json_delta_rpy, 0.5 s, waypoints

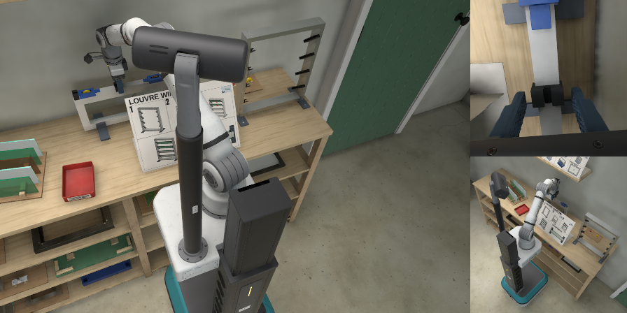R 671 203 202, 1 0 -100, 100 2 1, 52. Base. Camera -528 292 1202, 55 -30 -78, -39 -92 8

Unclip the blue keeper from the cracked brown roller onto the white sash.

{"arm": {"position": {"x": 2.7, "y": -147.6, "z": 1.9}, "rotation": {"roll": -0.3, "pitch": 0.2, "yaw": 0.0}}, "base": {"forward": 0.1, "left": 0.0, "turn_left": 0.0}}
